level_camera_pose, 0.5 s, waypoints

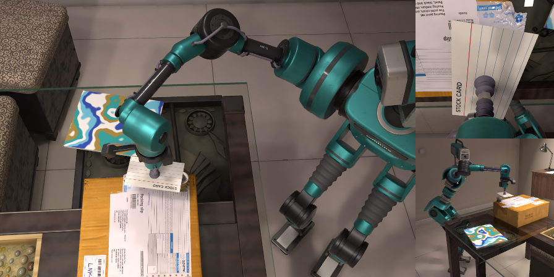R -81 964 507, 0 100 -1, -26 1 97, 0. Camera 1158, 4 85 53, 100 -4 0
R480741377500600499474501597000

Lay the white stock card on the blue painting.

R458752418500600500509500600000
